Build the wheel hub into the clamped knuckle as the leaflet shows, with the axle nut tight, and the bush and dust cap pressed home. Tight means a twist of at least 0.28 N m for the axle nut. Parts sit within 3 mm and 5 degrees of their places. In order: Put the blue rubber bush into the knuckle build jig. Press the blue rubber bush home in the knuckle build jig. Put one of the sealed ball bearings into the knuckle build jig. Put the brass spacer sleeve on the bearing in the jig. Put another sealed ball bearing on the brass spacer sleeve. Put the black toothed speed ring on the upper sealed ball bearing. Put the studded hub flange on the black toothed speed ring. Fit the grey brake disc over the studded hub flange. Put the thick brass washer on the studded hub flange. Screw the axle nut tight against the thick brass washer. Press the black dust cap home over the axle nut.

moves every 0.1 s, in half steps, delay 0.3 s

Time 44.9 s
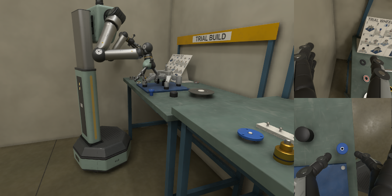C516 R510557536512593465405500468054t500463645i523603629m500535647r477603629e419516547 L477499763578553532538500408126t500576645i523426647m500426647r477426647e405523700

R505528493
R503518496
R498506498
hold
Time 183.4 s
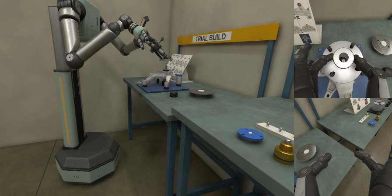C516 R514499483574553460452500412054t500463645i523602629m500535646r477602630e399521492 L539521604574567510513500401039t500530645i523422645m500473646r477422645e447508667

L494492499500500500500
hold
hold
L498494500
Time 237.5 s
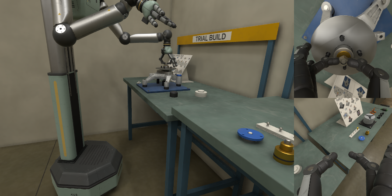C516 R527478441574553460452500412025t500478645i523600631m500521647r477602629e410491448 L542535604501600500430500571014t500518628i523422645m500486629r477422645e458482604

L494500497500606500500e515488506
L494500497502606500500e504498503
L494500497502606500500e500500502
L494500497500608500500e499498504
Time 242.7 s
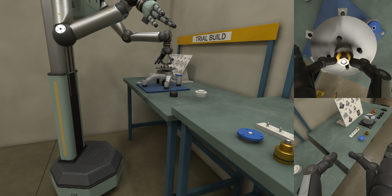C516 R527478441574553460452500412025t500478645i523600631m500521647r477602629e409491448 L541535604500600500585500447025t500523629i523401632m500480630r477401632e461480606

L498498500500436500500i500499499
hold
L496498501500496500500i500499499
hold
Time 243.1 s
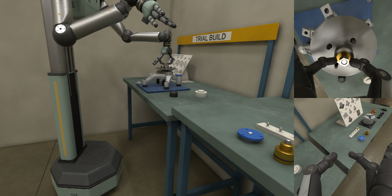C516 R527478441574553460452500412025t500478645i523600631m500521647r477602629e409491448 L541535604500600501598500519025t500523629i523398629m500480630r477401632e461479606

hold
L498496502498502500500t500498500m500502500
L497496504t500495500m500505500
L495496503500502500500t500495500
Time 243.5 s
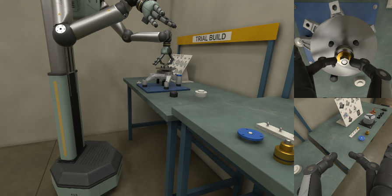C516 R527478441574553460452500412025t500478645i523600631m500521647r477602629e410491448 L541536604500600501597500524025t500523629i523399631m500480630r477401632e461479606

L496498501500508500500t500496500m500505500
L496498501500544500500t500500499i500499499m500501499
L496498501500584498500t500498498i500501500m500503498r500498499
L495498503500604498500t500496497i500504503m500506496r500502502
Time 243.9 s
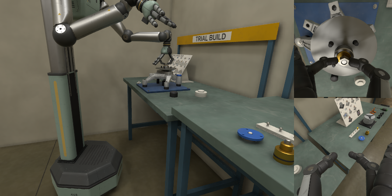C516 R527478441574553460452500412025t500478645i523600631m500521647r477602629e409491448 L541535604500600500598500522018t500520629i523399631m500484630r477401632e461479607

L496498501500610500500t500495497i500506505m500507496r500506504
L498498502500610500500t500493497i500505504m500507497r500506505
L498498502498608498500i500504503r500506505
L498498502498608498500r500507504
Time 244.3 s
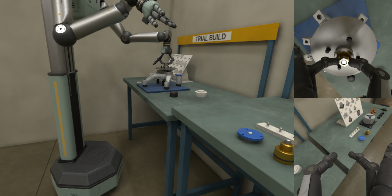C516 R527478441574553460452500412025t500478645i523600631m500521647r477602629e409491448 L541535604500600500592500461016t500520629i523404635m500486629r477401633e457483608

L498498502500610498500i500503502m500507497r500505504
L498498502500612498500r500505503
L498498502498610498500r500506504
L498498502498608500500i500501501r500504502
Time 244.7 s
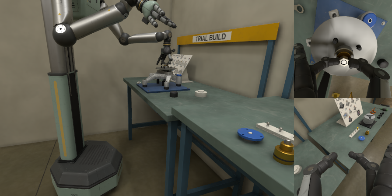C516 R527478441574553460452500412025t500478645i523600631m500521647r477602629e409491448 L541535604500600500536500407015t500519629i523409639m500486629r477410639e454486608

L498498500500608500500
L498498500500610498500r500501500
L496498499498610498500r500503501
L496498499498610500500r500504502
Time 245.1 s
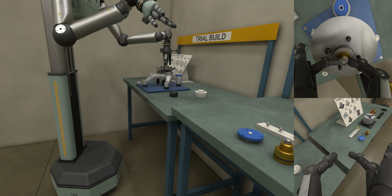C516 R527478441574553460452500412025t500478645i523600631m500521647r477602629e409491448 L542535604499600500456500410014t500519629i523411640m500486629r477416642e452487607

L498498500500608500500r500504502
L498498500500608500500r500504502
L496498499500608500500
L496498499498608500500
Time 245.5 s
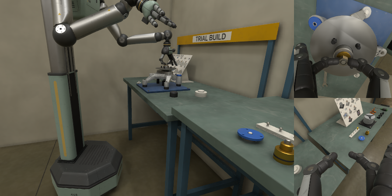C516 R527478441574553460452500412025t500478645i523600631m500521647r477602629e409491448 L542535604500600500404500471014t500518629i523413641m500486630r477419644e452487606

L496498499498606500500
L496498499500606498500
L496498499500608498500
L496498499500608500500
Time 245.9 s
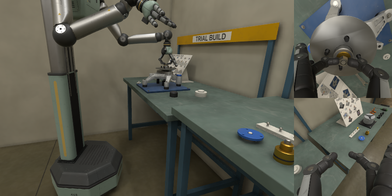C516 R527478441574553460452500412025t500478645i523600631m500521647r477602629e409491448 L542535604500600500413500550014t500518629i523413641m500486630r477422645e453486604

L494498499500608500500e528476504
L494498499500608500500
L494498497500608500500
L494498499500608500500
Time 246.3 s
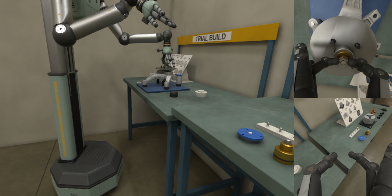C516 R527478441574553460452500412025t500478645i523600631m500521647r477602629e409491448 L541536604500600500477500597014t500518629i523413641m500486630r477422645e457483604

L494498499500608500500e513490508
L494498499500608500500e503498505
L494498499500608498500e500502502
L496498501500608498500e501498504
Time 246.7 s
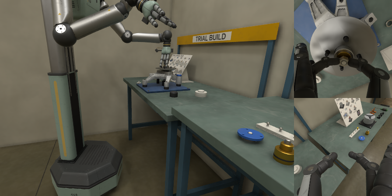C516 R527478441574553460452500412025t500478645i523600631m500521647r477602629e409491448 L541536604500600500555500584014t500519629i523413641m500487629r477422645e461479605

L496498501500608500500e501500504
L496498501500608500500e501498506
L496498499500608498500
L496498499500608498500e511490510
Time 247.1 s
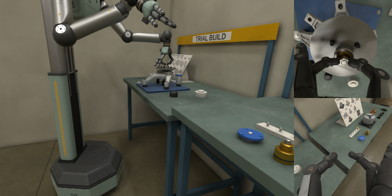C516 R527478441574553460452500412025t500478645i523600631m500521647r477602629e409491448 L541536604500600500598500518014t500519629i523413641m500487629r477422645e461480605

L496498501500600498500t500496498m500505498
L496498499500562498500t500499499m500502499
L496498499500522500500t500501500i500499500m500500501
Lm500499500
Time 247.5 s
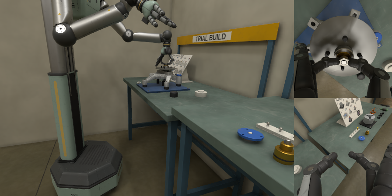C516 R527478441574553460452500412025t500478645i523600631m500521647r477602629e409491448 L541536605500600500581500442014t500519629i523413641m500487629r477422645e463478606

L496496499500492500500t500501500
L496496499500454500500t500501500m500499499
L496498499500414500500t500504500i500501501m500497499
L496498499500394500500t500504500i500500501m500496500
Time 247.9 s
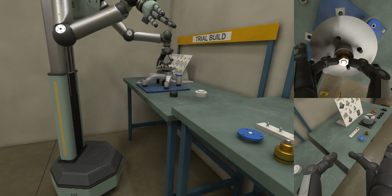C516 R527478441574553460452500412025t500478645i523600631m500521647r477602629e409491448 L541536604500600500569500428017t500520629i523413641m500485630r477422645e463477607

L496496501500390500500i500501501m500497500
L496498501500390500500t500501500i500494496m500497500r500490495
L498498500500392500500m500498500r500487493
L500498500500394500500t500499500i500493495
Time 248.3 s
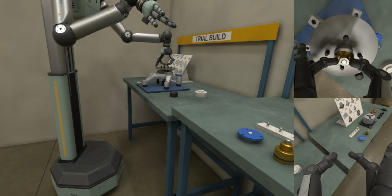C516 R527478441574553460452500412025t500478645i523600631m500521647r477602629e409491448 L541536604500600500598500482023t500523629i523412641m500482629r477422645e458482604

L498498500500392500500i500495496m500499501r500489493
L498498500500392500500i500495496r500490492
L498500500500392500500r500491493
L500498502500392500500r500496497
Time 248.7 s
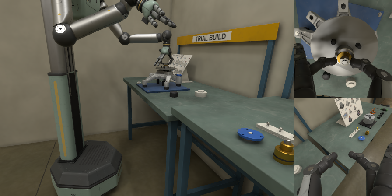C516 R527478441574553460452500412025t500478645i523600631m500521647r477602629e410491448 L541536604500600500581500559026t500523629i523406637m500480630r477410639e454485604

L500498502500392502500i500496497r500498498
L500498502500392502500i500496497r500497497
L500498502500392500500i500496497r500497497
L499498504500394500500i500496496
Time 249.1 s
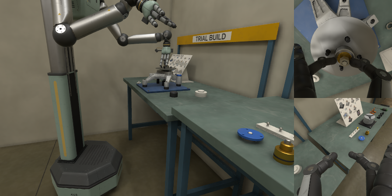C516 R527478441574553460452500412025t500478645i523600631m500521647r477602629e410491448 L541536603500600500512500599026t500523629i523404635m500479630r477401633e452487605

L498498502500392500500r500498498
L498498502500394500500i500497497
L498498502500392500500
L499498504500392500500
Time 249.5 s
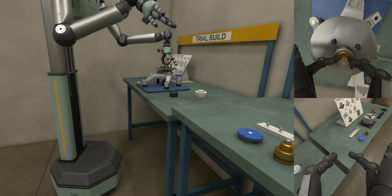C516 R527478441574553460452500412025t500478645i523600631m500521647r477602629e410491448 L541536604500600500436500577026t500523629i523400631m500479630r477399630e451487606

L499498504500392500500
L498498502500392500500
L496498501500392502500e522484501
L496500501500392502500
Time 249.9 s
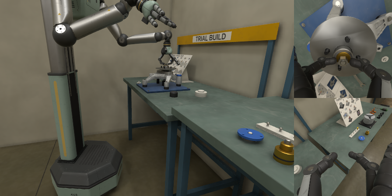C516 R527478441574553460452500412025t500478645i523600631m500521647r477602629e410491448 L542536604500600500400500506026t500523629i523398629m500479630r477398629e452487607

L497498504500394500500
L497498504500392500500
L496498501500392500500
L496498501500392502500
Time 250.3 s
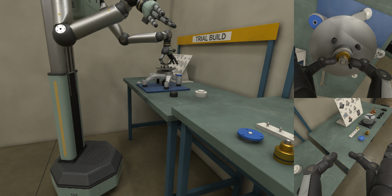C516 R527478441574553460452500412025t500478645i523600631m500521647r477602629e410491448 L541536604500600500427500431026t500523629i523398629m500479630r477398629e456484607

L496498501500394502500
L496496499502392500500e519482491
L496498499502392502500e511490493
L496498501500392502500e505496495
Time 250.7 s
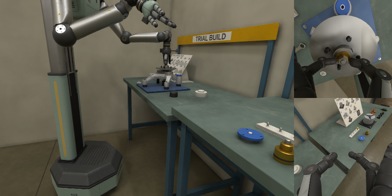C516 R527478441574553460452500412025t500478645i523600631m500521647r477602629e410491448 L541536605500600500500500400026t500523629i523398629m500479630r477398629e460480606

L496498501498392500500e501500496
L496498501500392500500e501498496
L496498499500392500500e503498496
L496498499500392500500e505496495
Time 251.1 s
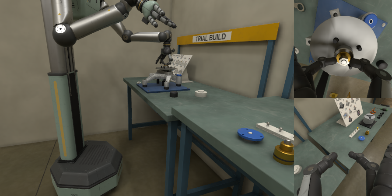C516 R527478441574553460452500412025t500478645i523600631m500521647r477602629e409491448 L541536604500600500573500431026t500523629i523398629m500479630r477398629e461480606

L496498499500398500500e507494493
L498498502500436500500
L498498502500478500500
hold
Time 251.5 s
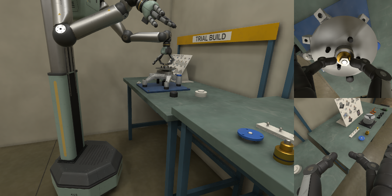C516 R527478441574553460452500412025t500478645i523600631m500521647r477602629e410491448 L541536604500600500600500505026t500523629i523398629m500479630r477398629e461480606

hold
hold
Lt500498500m500502500
Lt500495500m500505500
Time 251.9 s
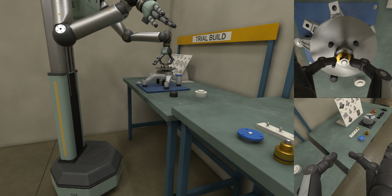C516 R527478441574553460452500412025t500478645i523600631m500521647r477602629e409491448 L541536604500600501597500523026t500523629i523398629m500479630r477398629e461479606

hold
L496496501500508500500t500496500m500505500
L496498501500546500500t500501500m500501500
L496498501498586500500t500499498i500502502m500503498r500502502
L496498501498606500500t500497498i500505505m500505497r500504504
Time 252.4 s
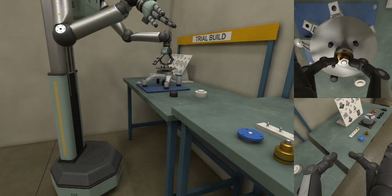C516 R527478441574553460452500412025t500478645i523600631m500521647r477602629e409491448 L541536604500600501598500521018t500520629i523398629m500484630r477398629e461479606

L496498501500608498500t500495497i500506505m500507496r500506505
L496498501500610498500i500506505r500506505
L498498502500608498500t500493497i500506505m500507497r500506505
L498498502500608498500i500507505m500506498r500507505
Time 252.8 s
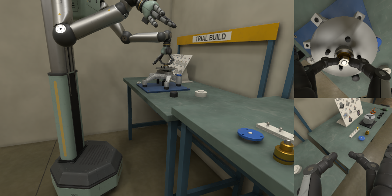C516 R527478441574553460452500412025t500478645i523600631m500521647r477602629e409491448 L541536604500600500588500452016t500520629i523401633m500486629r477401632e457483608

L498498502500610498500i500507505r500507505
L498498502498608500500r500507504
L498498502498608500500i500505503m500507497r500507504
L498498502500608498500r500506504
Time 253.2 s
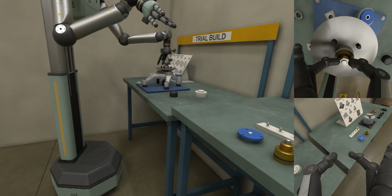C516 R527478441574553460452500412025t500478645i523600631m500521647r477602629e409491448 L541536605500600501525501403015t500519629i523409639m500486629r477409638e453486608

L498498500500608498500i500504502r500507504
L498498500498608500500i500504502r500504502
L496498499498610500500
L496498499498610500500i500504502r500501500
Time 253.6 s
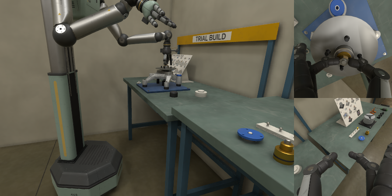C516 R527478441574553460452500412025t500478645i523600631m500521647r477602629e409491448 L542536604500600501447501415015t500519629i523414642m500486630r477416643e452487607

L496498499500608500500i500504502m500508496r500502501
L496498499500608500500
L496498499498610500500t500494497i500503501m500509496r500503501
L496498497498610500500
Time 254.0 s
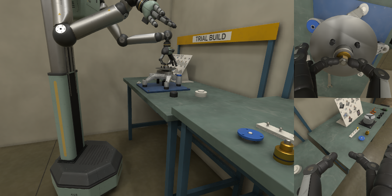C516 R527478441574553460452500412025t500478645i523600631m500521647r477602629e409491448 L542536604500600501402500480015t500518628i523418644m500486630r477419644e452487606

L496498497500610498500
L494498499500610498500
L494498499500608500500
L494498499500608500500e528478502
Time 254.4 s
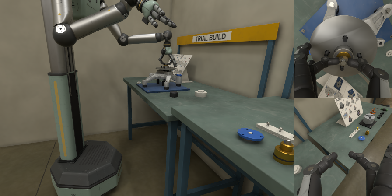C516 R527478441574553460452500412025t500478645i523600631m500521647r477602629e409491448 L542536604500600500418500558014t500518628i523422645m500486630r477423645e453486605

L494498499500608500500
L494498499500608500500
L494498499500608500500
L494498499500608500500e523480509
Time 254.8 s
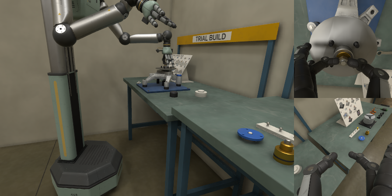C516 R527478441574553460452500412025t500478645i523600631m500521647r477602629e409491448 L541536604501600500487500599014t500518628i523422645m500486630r477423645e457483605

L494498499500606500500e515486508
L494498499500606500500e505494505
L494498501500608500500e499500504
L494498501500608498500e501500504
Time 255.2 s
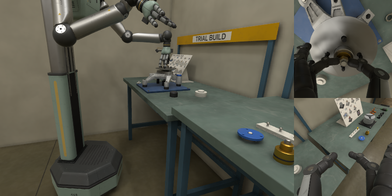C516 R527478441574553460452500412025t500478645i523600631m500521647r477602629e409491448 L541536604500600500563500578014t500518629i523422645m500487630r477423645e461480605

L494498501500608498500e501500504
L494498501500608500500e501498504
L494498501500608500500e507494507
L496498501500608498500e510490512
